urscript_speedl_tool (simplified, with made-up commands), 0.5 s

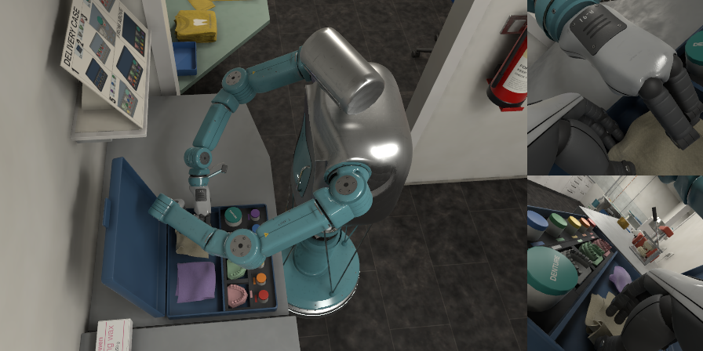R -141 1414 714, -3 97 -25, 10 -24 -96, 28, tips 15 25 124, 21 69 126, 4 69 125. L -215 1413 706, 7 97 -24, 7 -24 -97, 28, tips 15 -25 124, 21 -69 125, 4 -66 125. Base. Camera 1454, 3 84 54, 100 -4 0

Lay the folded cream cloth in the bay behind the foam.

right: speedl(in_tool([0.000, 0.001, -0.012, 0.00, 0.00, 0.00]), a=5)
right: rq_move(173)
right: set_thumb([0.000, 0.000, 0.000])
right: set_index([0.000, 0.000, 0.000])
right: set_middle([0.000, 0.000, 0.000])
left: speedl(in_tool([0.001, 0.001, -0.012, 0.00, 0.00, 0.00]), a=5)
left: rq_move(173)
left: set_thumb([0.000, 0.000, 0.000])
left: set_index([0.002, 0.004, 0.001])
left: set_middle([0.000, 0.000, 0.000])
set_base([0.000, 0.000, 0.000])
